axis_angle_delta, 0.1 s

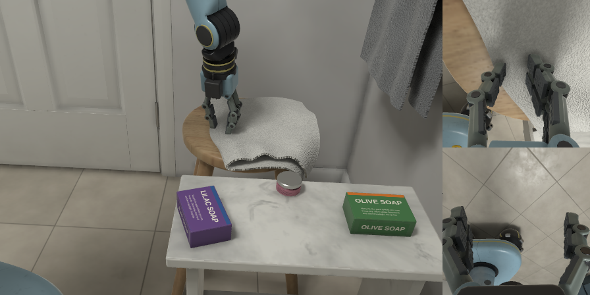R 628 -242 588, -1 0 -100, 0 -100 0, 104. L 57 669 467, -4 14 -99, 88 47 3, 28. Camera 645 97 955, -60 58 -56, 68 73 4

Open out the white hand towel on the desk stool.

right position: 0.0 0.0 0.0; rotation: -0.96 -0.28 -0.06 0.1
left position: -1.8 -2.4 -0.4; rotation: -0.79 0.61 0.01 1.0; gripper: 2.8
